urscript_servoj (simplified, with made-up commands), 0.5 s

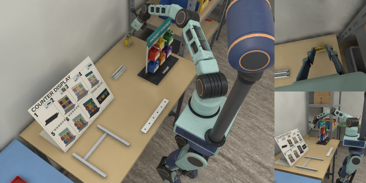R joints 47 71 29 52 -11 39 -39, 713 -372 910, 48 4 -87, 8 -100 0, 44. Torso joints 417. Base. Camera -73 748 2018, 34 -52 -79, -84 -55 0
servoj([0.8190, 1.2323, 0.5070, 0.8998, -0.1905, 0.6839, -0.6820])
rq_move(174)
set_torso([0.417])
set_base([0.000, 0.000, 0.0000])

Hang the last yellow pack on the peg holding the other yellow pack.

rq_move(197)
